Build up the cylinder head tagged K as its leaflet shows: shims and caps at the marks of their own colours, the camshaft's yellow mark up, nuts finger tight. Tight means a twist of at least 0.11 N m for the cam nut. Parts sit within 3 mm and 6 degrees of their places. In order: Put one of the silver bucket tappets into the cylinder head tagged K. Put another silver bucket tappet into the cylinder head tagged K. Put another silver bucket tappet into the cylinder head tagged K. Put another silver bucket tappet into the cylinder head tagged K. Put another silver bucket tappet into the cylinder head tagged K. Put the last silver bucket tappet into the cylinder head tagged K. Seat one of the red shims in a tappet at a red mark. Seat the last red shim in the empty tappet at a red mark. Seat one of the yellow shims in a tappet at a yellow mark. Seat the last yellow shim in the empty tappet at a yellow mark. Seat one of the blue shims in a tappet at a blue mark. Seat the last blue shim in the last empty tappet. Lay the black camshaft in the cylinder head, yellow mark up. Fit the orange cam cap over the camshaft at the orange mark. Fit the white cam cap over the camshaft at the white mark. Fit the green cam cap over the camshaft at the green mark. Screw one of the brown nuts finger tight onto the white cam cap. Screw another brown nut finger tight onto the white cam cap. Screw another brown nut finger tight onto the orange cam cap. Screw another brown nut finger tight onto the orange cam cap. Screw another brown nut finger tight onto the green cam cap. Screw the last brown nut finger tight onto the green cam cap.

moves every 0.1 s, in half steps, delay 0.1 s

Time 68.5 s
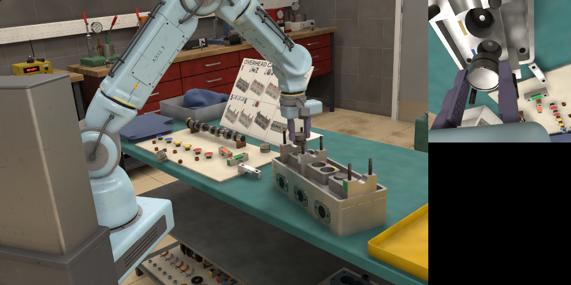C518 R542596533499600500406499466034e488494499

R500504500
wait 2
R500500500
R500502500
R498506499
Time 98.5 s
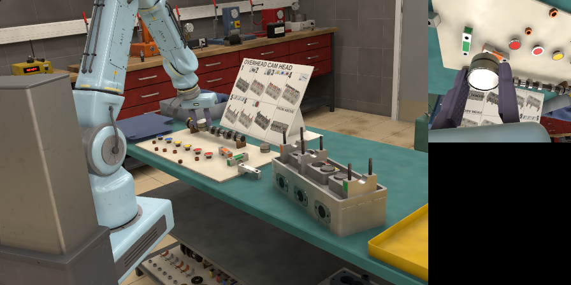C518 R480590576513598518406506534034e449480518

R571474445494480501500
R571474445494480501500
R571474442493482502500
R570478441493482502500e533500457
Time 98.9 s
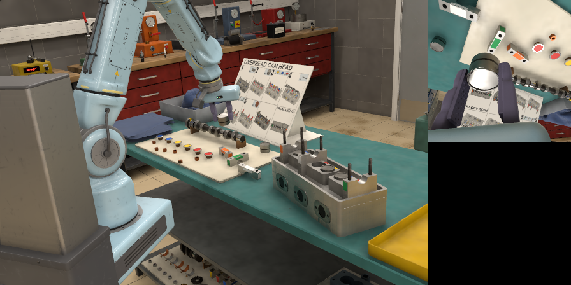C518 R496584564509599515402506520034e456478508

R571482439494480501500
R571484436494480501500
R568484440493480502500
R570486434493480502500
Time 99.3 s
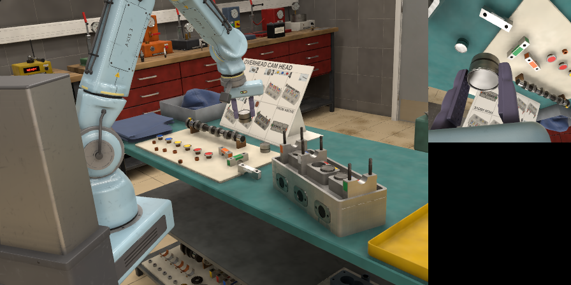C518 R511580551506599511400505505034e462479500

R569492432493480502500
R566494433494480501500
R565496434494482501500
R567496431493482502500
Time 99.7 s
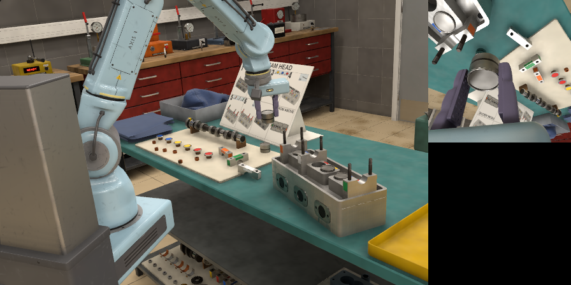C518 R526579536503600507401504490034e469481494

R566498433493482502500
R563498433494480501500
R562498432494480501500
R562506434493480502500
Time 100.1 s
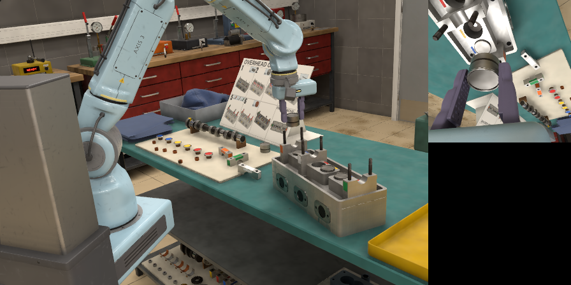C518 R540578521501600503403502475034e477485489

R559520438493480502500
R544542453496486502500
R524556474
R512558489
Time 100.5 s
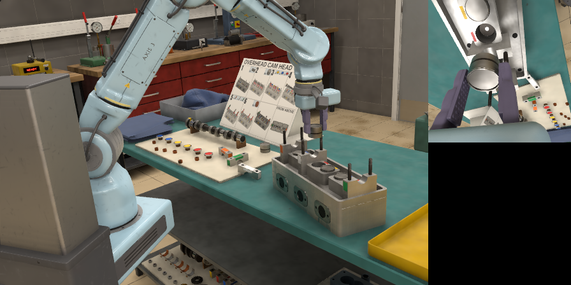C518 R549587511499600500406499466034e486491486

R504552495
R500540500
R499526502
R499512502
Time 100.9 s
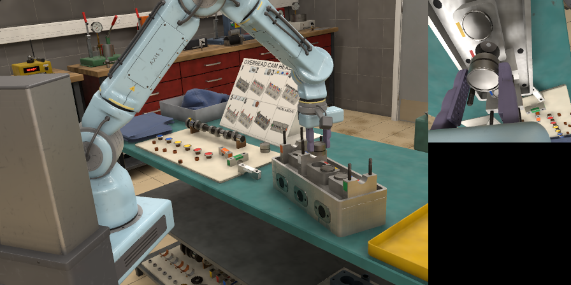C518 R550595510499600500406499466034e490494486

hold
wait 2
R500500500
R502504501
R502508501
